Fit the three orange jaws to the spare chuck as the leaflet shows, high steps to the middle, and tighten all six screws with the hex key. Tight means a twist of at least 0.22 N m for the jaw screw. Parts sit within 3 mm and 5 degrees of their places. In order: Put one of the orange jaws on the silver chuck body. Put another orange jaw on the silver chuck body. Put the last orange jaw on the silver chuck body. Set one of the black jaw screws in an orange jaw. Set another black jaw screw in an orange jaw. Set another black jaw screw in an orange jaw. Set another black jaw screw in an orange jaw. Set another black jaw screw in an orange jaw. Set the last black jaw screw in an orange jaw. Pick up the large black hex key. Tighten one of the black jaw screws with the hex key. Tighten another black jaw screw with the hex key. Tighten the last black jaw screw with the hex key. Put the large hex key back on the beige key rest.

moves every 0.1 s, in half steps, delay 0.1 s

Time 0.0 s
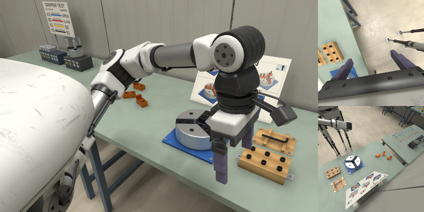C531 R536581332510599491435500424110e470553398

hold
B504501500
B513504500
B527507500
B540511500
B550513499
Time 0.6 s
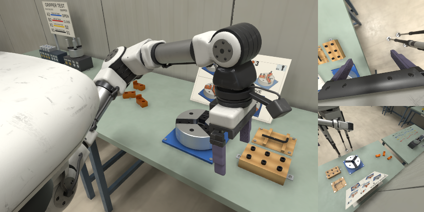C531 R537581342510599491435500424110e471553409

B557515499
B560516499
B560516500
B557515500
B550514500
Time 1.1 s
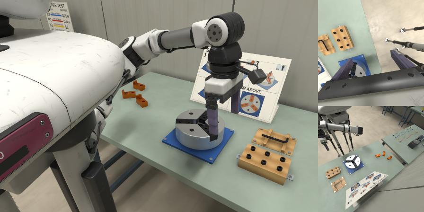C531 R541581374510599491435500424110e474553440

B541511499
B529508499
B516504500
hold
hold
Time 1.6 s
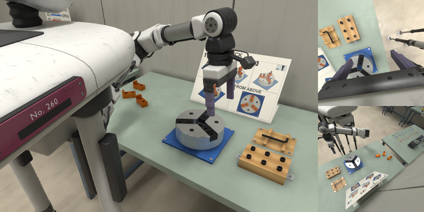C531 R542581389510599491435500424110e476553454

hold
hold
hold
hold
hold
R491504511498498499500
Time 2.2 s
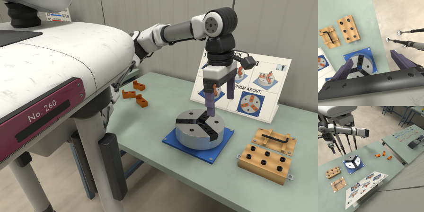C531 R542581388510599491435500424110e476553454

R483510527498496499496
R466520552497492496500
R454526570497488494493
R445530582495486493500
R442532587494486494500
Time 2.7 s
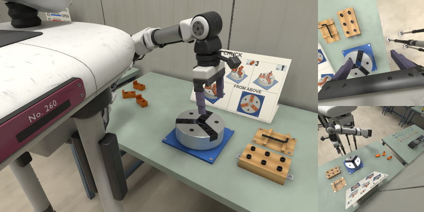C531 R534586400514598490440500420108e459561463

R442532587496486495497
R442532587497486494494
R442532587497486494500
R441532589497486494497e399570505
R442534587497486494500e389554493
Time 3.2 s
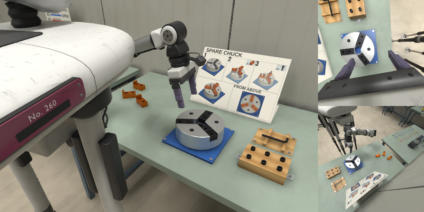C531 R519594423522597488451500413094e430578468

R442534587497486494496e383534480
R441532589497484494500e391536474
R441532589497484494497
R444532588497486494500
R444532588498486492497
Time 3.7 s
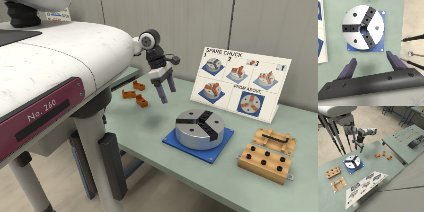C531 R503603447530594488463500407087e403590462

R441532589498486492500
R441532589499486493497
R443532590499486493500
R443532590499484493497
R443532590499484493500
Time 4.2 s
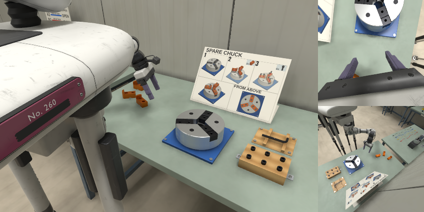C531 R490611468538592490474500403081e390601454

R443532590499486493497
R443532590499486493500
R441532589499486493496
R441532589499484493500
R443532590500484491497
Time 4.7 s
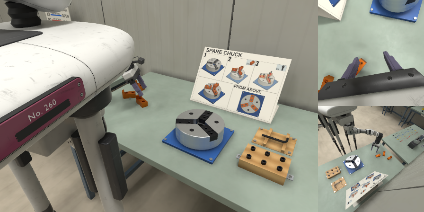C531 R472621495546588494489500401071e383611445

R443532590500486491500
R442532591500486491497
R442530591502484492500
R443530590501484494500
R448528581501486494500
